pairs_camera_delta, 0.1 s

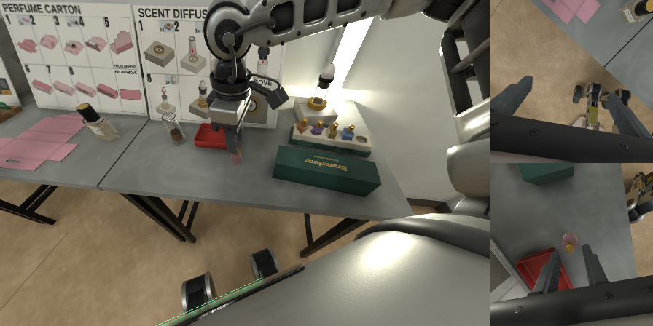R -23 -50 383, 0 62 78, -24 76 -60, 33. L -479 -75 175, 0 62 78, 94 -27 21, 110. Base. Head -20 52. Camera 345, 0 -62 -78

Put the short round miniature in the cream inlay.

R: position x=+0 y=+1 z=+3 | L: position x=+0 y=+0 z=+0 | base forward=+0 left=+0 turn_left=+0.0 | head pan=+0.1 tilt=+0.0
